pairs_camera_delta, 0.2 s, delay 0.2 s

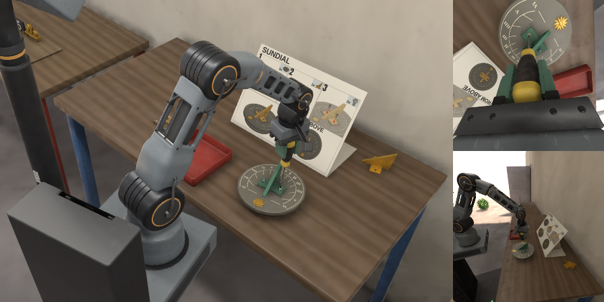R 170 -5 1396, -3 74 67, -86 32 -39, 29. Base. Camera 1982, 3 -74 -67

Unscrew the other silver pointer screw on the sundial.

position x=+0 y=+0 z=+3 rotation rx=+1.7 ry=-41.9 rz=-38.0 grip=-29 | base forward=+0 left=+0 turn_left=+0.0
